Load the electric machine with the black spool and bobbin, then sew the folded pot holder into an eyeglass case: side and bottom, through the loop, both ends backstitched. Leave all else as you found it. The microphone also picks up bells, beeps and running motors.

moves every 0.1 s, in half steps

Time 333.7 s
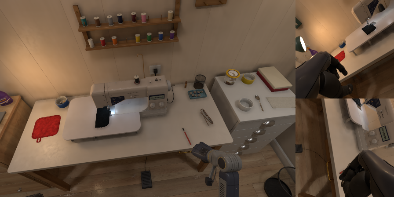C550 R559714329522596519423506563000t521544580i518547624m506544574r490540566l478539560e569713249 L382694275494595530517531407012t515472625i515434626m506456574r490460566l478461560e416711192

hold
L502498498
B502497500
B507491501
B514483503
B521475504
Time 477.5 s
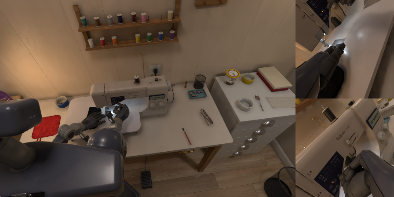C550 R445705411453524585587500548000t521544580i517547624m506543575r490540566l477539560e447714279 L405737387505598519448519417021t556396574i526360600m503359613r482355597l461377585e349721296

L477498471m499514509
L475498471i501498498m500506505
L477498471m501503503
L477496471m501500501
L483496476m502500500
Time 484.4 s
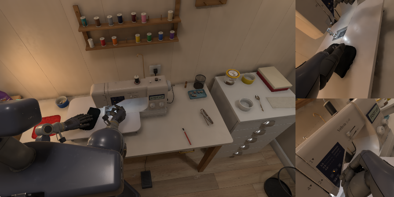C550 R439709410454525585588500548000t521544580i517548625m506543575r490540566l477539560e446713278 L380735383507599515433516427029t556396574i527357597m504347602r482355597l461377585e358721289

L482508502500504500500
L490506501
R500500498
hold
L500498498
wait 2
L500500498
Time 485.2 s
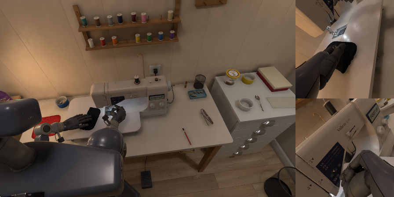C550 R439709410454525585588500548000t521544580i517548625m506543575r490540566l477539560e446713277 L378737384507599515432516428029t556396574i527357597m504347602r482355597l461377585e357721290

L500502498
L500504500
L500504500
L500504498
L500504498
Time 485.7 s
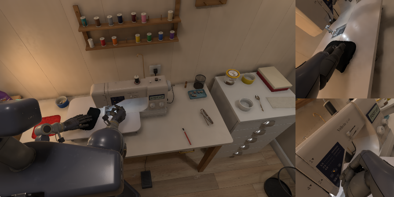C550 R439709410454525585588500548000t521544580i517548625m506543575r490540566l477539560e446713277 L378738384507599515432516429030t556396574i527357597m504347602r482355597l461377585e358721290

L500504500
L500504500
hold
L500502498
Lm500502502
hold
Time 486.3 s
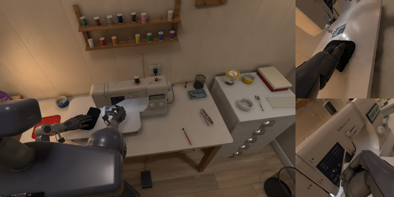C550 R439709410454525585588500548000t521544580i517548625m506543575r490540566l477539560e446713277 L378739384508599515432516429030t556396574i527356596m504346600r482355597l461377585e359721289

Lm500502503
L500502498
hold
L502504498m500503504
L506504499500498502500
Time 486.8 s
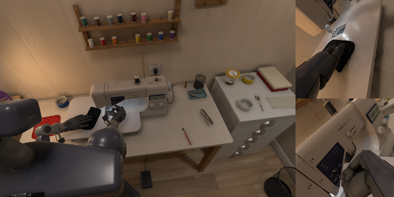C550 R439709410454525585588500548000t521544580i517548625m506543575r490540566l477539560e446713277 L378739384508598516432517429031t556396574i527356596m504345600r482355597l461377585e359721289

L510504497500496502500m500503503
L512502497498496500500i500501501m500505504
L514504498498496502500
L514504498498496502500i500501501m501504504
L517504496498496502500m501504505
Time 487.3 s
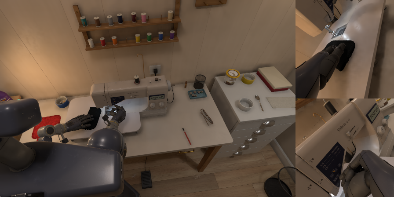C550 R439709410454525585588500548000t521544580i517548625m506543575r490540566l477539560e446713277 L381739384507598517436517426030t556396574i527356596m504346600r482355597l461377585e361721287

L518504498498496502500
L518504498498496502500i500501502m502505506
L518504498498494502500
L521504496496494502500m502505506
L523504496496494502500m502505506
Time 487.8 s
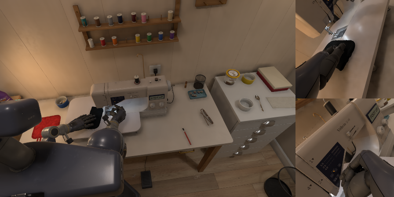C550 R439709410454524585588500548000t521544580i517548625m506543575r490540566l477539560e446713277 L386739384507598517439518422030t556396574i527356597m504346600r482355597l461377585e362720286

L523504496498494504500m502506507
L523506496498494504500
L523506496496492502500
L523506496496492502500m502506507
L525504497496494504500
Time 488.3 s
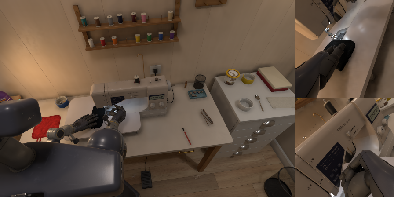C550 R439709410454524585588500548000t521544580i517548625m506543575r490540566l477539560e446713277 L392739384505598518446518418030t556396574i527356597m504346601r482355597l461377585e363720284

L525506497496494504500m502507507
L523506496496494502500
L521506494496494502500i500502501
L521506496496496502500
L521506496496496502500i500501500
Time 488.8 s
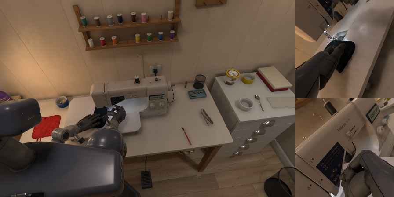C550 R439709410454524585588500548000t521544580i517548625m506543575r490540566l477539560e446713277 L398739384505598518451518415029t556396574i527358598m504347602r482355597l461377585e361720284

L519506496496496504500
L517506496496496504500
L515508496496496502500
L515506496496496502500
L515506496
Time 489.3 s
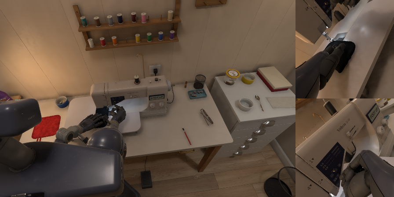C550 R439709410454524585588500548000t521544580i517548625m506543575r490540566l477539560e446713277 L402739384503598519455518413029t556396574i527358597m504347602r482355597l461377585e359721286

L515506496496498502500i500499500
L511506495496498502500
Lm502505506
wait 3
L500506496496500502500
hold
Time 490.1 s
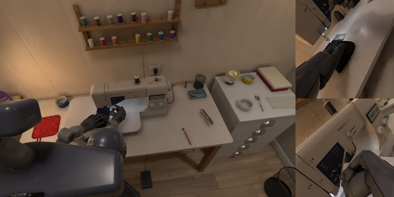C550 R439709410454524585588500548000t521544580i517548625m506543575r490540566l477539560e446713277 L403739384503598519456518412030t556396574i527356597m505346602r482355597l461377585e357721287

L503506494496498502500
L505506494
L505508494494498501500
L503506494496496502500
L503506494m501507507
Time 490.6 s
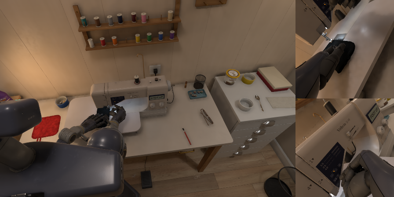C550 R439709410454525585588500548000t521544580i517548625m506543575r490540566l477539560e446713277 L404739384503598519459518411030t556396574i527356597m505346602r482355597l461377585e357721287

L502508496496498502500m500507507
hold
L501506494
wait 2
Lm500507507
hold
R500500502 Li500500499
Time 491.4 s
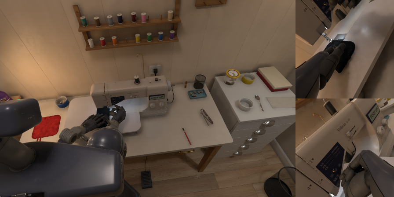C550 R439709410454524585588500548000t521544580i517548625m506543575r490540566l477539560e446713277 L404739384502598519460518410030t556396574i527356597m505347602r482355597l461377585e357721288

hold
R500498502
R498498502
R498500504 Li500500501
hold
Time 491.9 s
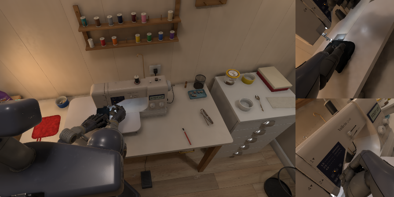C550 R439709411454524585588500548000t521544580i517548625m506543575r490540566l477539560e447714279 L404739384502598519460518410030t556396574i527356596m504347601r482355597l461377585e357721288

R500498502 Lm500507508
R500498502 L498506496
R500500502
R500500502
R500500504
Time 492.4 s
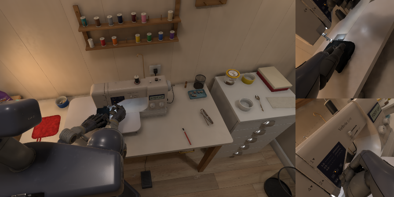C550 R439709411454524585588500548000t521544580i517547624m506543575r490540566l477539560e447714280 L404739384502598519460518410030t556396574i527356597m504347602r482355597l461377585e357721288

hold
R500500500 L500500500500500500500
Ri500502501 Lm501507507
hold
Lm500504504
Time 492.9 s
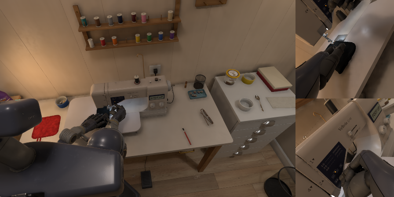C550 R439709412454524585588500548000t521544580i518546624m506543575r490540566l477539560e447715280 L404738384503598520460520411029t556396574i527356597m505349604r482355597l461377585e357721287

Ri499503501 Lm500504504
hold
R498498498 Lm500503504
R499500492i499503501 Lm500503503
R500500486i499503501
R502500486i500501500
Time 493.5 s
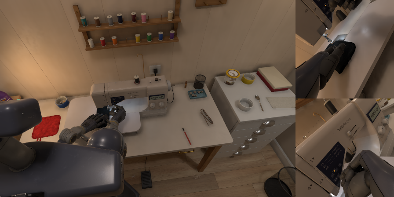C550 R439709410454525585588500548000t521544580i517549625m506543575r490540566l477539560e446714278 L404739384503598520460519410029t556396574i527356597m505348603r482355597l461377585e357721287

Ri500499500 Lm500503503
Lm500503503
Ri500499500 Lm500502502
hold
hold
R498498500 L500494496
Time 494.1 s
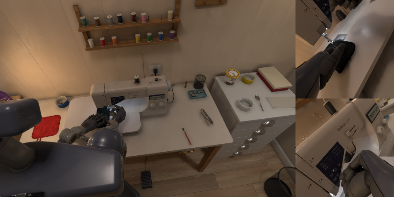C550 R439709410454525585588500548000t521544580i517548625m506543575r490540566l477539560e446713277 L404739384503598519460519410029t556396574i527356597m504347602r482355597l461377585e357721287

R496498500 L498486496
R496498498 L498482498
R494498497 L500478500m500499499
R494498497 L500476500m500498497
R494498499500498502500 L498478496m500497497
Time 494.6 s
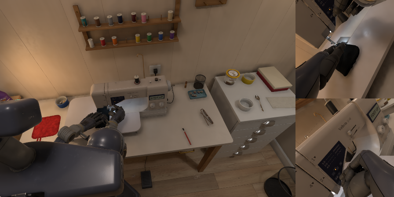C550 R438709410454524585588500548000t521544580i517548625m506543575r490540566l477539560e446713277 L404734384502598519460518410029t556396574i527356597m505348603r482355597l461377585e351721294

R492498499 L497482492
R494498497502500500500 L495486487
R496500498 L494488485
R496500498 L492492485
L495496491
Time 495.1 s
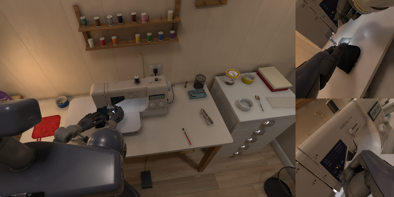C550 R436709410453524585588500548000t521544580i517548625m506543575r490540566l477539560e446713277 L403730381503598519460518410030t556396574i527356597m505346602r482355597l461377585e355721290

hold
hold
hold
R500498504
R497498510
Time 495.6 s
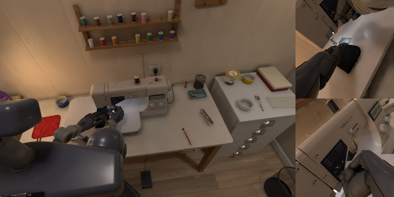C550 R436709410453524585588500548000t521544580i517548625m506543575r490540566l477539560e446713278 L403730381503598519460518410030t556396574i527356597m504346602r482355597l461377585e355721290

R497500512
R497500510
R497500508
R495498506500498500500
R496498498i499504501 L498500500
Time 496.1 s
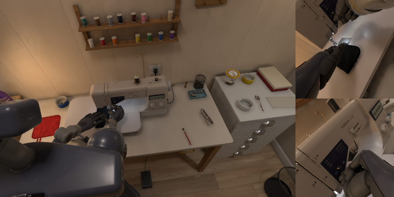C550 R436709412453524585588500548000t521544580i518545624m506543575r490540566l477539560e447715280 L403730381502598519460518410030t556396574i527356597m505346602r482355597l461377585e355721290

R497498494i499505502
R499500494
Ri499504501
Ri499504501
hold
R500498504i499503501
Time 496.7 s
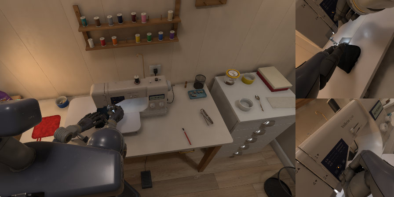C550 R436709411453524585587500549000t521544580i517547624m506543575r490540566l477539560e446714279 L402730381502598519460518410030t556396574i527356597m505346602r482355597l461377585e355721289

R499498510
R499500510
R497498506
R496498500i499506502
R497498494i499507502
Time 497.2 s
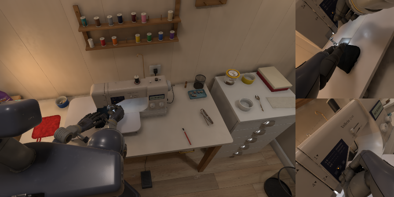C550 R436709412453524585587500548000t521544580i518545624m506543575r490540566l477539560e447714280 L403730381502598519460518410030t556396574i527356597m504346602r482355597l461377585e355721289

R499498490
R503498488i499505502
R503498490i499504501
R501498494i500499500
hold
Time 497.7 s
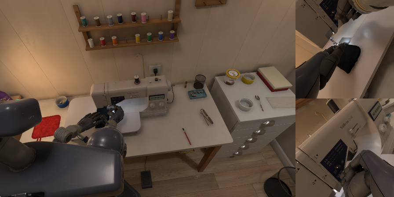C550 R436709410453524585587500549000t521544580i517551625m506543575r490540566l477539560e446713278 L402730381502598519460518410030t556396574i527356597m505346602r482355597l461377585e355721289

hold
hold
R506498499i500499500 L502504498
R510494499 L504508500
R514492500 L506512501
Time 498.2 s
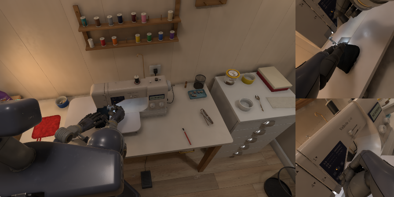C550 R438708410453524585587500549000t521544580i517547624m506543575r490540566l477539560e446713278 L403732381502598519460518410030t556396574i527356597m504346602r482355597l461377585e356721289

R516492500 L506512503
R518492500 L504514504
R520492500 L504516504
R520490500 L506516503
R518490500500502500500 L506516503
